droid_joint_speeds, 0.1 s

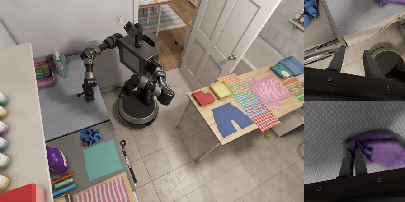R joints 104 -8 -128 68 -67 25 -10, 587 -65 859, -1 -16 -99, -10 -98 16, 6. L joints 117 53 -88 134 -71 8 122, 465 220 1070, 36 -35 -86, -80 -59 -9, 38. Torso joints 678. Base. Camera 924 897 2238, -45 -34 -83, -70 71 9

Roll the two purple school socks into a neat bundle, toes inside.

[0.07, 0.12, 0.14, 0.29, -0.01, -0.29, 0.35, 0.95, 0.01, -0.01, 0.00, 0.01, 0.00, 0.00, 0.02, 0.65, 0.000, 0.000, 0.000, 0.00]
